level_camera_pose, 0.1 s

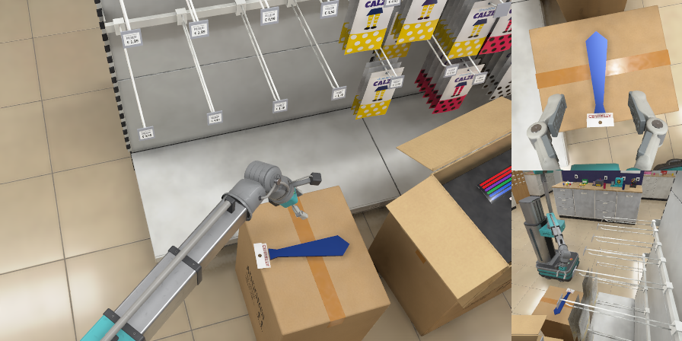R 207 1299 719, 58 81 9, 16 -1 -99, 56. Camera 2102, 6 84 53, 100 -7 0
R552825430558581509516499401056

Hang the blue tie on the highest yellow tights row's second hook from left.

R551832430558581509516499401056
